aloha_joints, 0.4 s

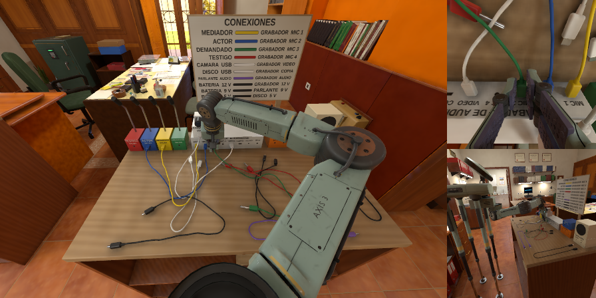R joints 50 105 -87 107 89 -77 57, 782 42 49, 33 2 -94, -4 100 0, 14. Torso joints 618. Base. Head 0 41. Camera 240 0 505, 75 0 -66, 0 -100 0
[0.878, 1.829, -1.516, 1.869, 1.552, -1.352, 0.988, 0.12, 0.618, 0.000, 0.000, 0.000, 0.001, 0.719]

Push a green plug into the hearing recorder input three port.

[0.879, 1.833, -1.518, 1.876, 1.545, -1.355, 1.002, 0.23, 0.618, 0.000, 0.000, 0.000, 0.001, 0.719]
